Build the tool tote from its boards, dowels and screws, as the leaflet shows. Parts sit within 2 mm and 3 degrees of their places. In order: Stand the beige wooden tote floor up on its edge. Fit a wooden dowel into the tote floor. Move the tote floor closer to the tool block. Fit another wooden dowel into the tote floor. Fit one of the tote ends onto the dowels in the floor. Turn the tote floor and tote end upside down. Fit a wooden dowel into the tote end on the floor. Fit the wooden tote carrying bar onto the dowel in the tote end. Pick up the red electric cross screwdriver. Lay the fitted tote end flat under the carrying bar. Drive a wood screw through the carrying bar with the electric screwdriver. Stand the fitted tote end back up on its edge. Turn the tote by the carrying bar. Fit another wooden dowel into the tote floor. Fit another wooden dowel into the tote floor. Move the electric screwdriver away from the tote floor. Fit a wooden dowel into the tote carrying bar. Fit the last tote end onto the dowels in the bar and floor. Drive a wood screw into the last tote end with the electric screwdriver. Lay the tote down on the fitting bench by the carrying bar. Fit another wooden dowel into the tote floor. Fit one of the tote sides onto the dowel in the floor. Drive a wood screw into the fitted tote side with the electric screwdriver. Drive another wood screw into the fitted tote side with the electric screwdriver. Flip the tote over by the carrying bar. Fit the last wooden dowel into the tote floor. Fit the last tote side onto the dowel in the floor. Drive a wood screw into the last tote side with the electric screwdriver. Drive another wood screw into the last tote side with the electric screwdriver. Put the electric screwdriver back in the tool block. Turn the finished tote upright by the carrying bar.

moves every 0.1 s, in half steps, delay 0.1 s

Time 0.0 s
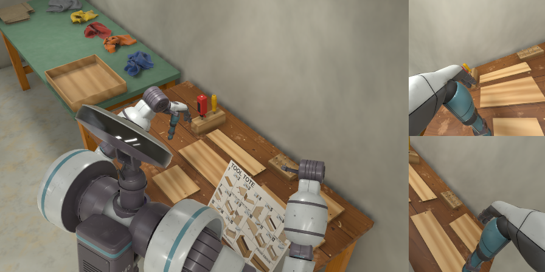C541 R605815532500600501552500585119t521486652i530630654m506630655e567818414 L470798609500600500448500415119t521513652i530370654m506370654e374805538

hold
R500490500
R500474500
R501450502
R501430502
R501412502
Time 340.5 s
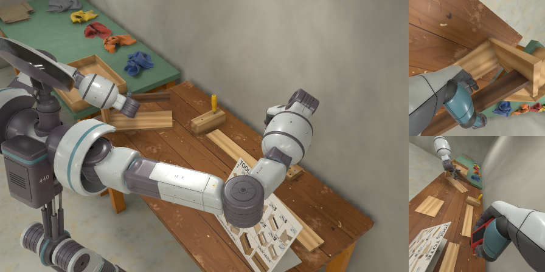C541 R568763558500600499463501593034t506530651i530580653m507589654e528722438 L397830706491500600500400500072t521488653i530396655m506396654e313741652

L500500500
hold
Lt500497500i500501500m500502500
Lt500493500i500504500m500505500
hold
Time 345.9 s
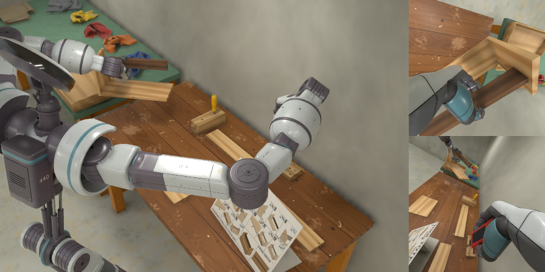C541 R578758568500600499463501593034t506530651i530580653m507589654e532719452 L398773707518500598500400500043t522472653i529409655m506408654e287711647

Lt504454482i501538488m501518494 B497489495
R503498493 B496484493
B494479492
B493475490
B492472488
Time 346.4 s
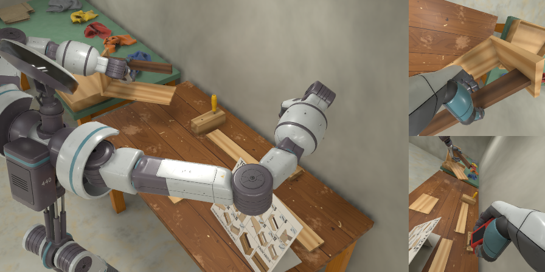C541 R583757560500600499465501594034t506530651i530580653m507589654e535719445 L406773703520500598500400500043t521472653i532409655m507408655e294711644

B491469486
B490466485
L499496496 B490464485
B489462484
B489461483
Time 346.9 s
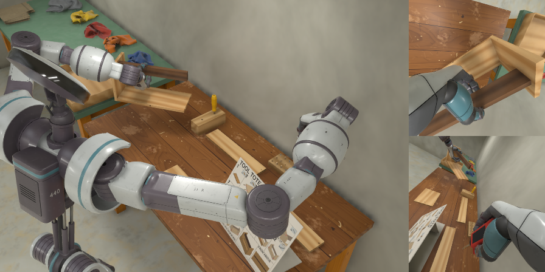C541 R597757537500600499470501595034t506530651i530580653m507589654e544719424 L428773688524500597500400500043t521472653i533409655m507408655e313711636

B488460483
B488460483
B489461483
Rt513545484i500473488 Lt506453482i497537488 B489462483
B489463484
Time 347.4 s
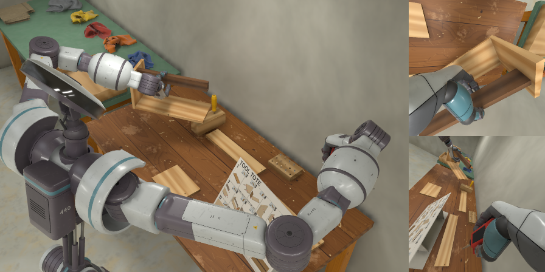C541 R614758507500600499475500597034t506530651i530580653m507589654e554719399 L454773669530500595500400500043t521472653i533409655m507408655e336711623

B490465486
B491468487
B492472488
B493475489
B494479491
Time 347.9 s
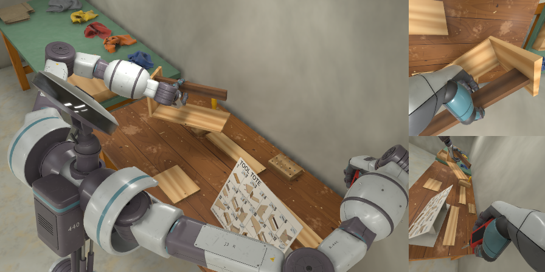C541 R627758482500600500480500598034t507529651i532580653m507588654e561719376 L475773651535500594500400500043t522472653i531409655m507408654e355711612

B495483493
B497488494
B498492496
hold
hold
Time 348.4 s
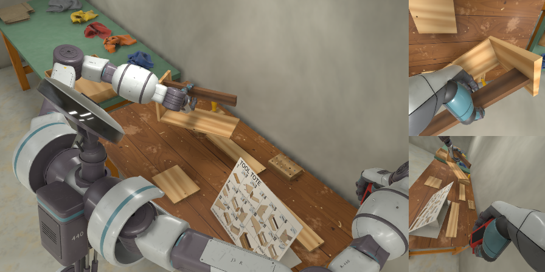C541 R632758469500600500483500599034t507529651i532579653m507588654e564719366 L485773642537500593501400500043t522472653i531409655m507408654e364711607

hold
hold
hold
hold
hold
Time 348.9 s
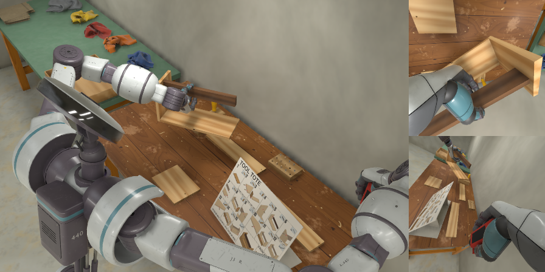C541 R632757470500600499483501599034t507529651i532580653m507588654e564719366 L484774643537500593500400500043t522472653i531409655m507408654e363711606

hold
hold
L503502500500498497500
L508508500499496496500
L514514497497494491500
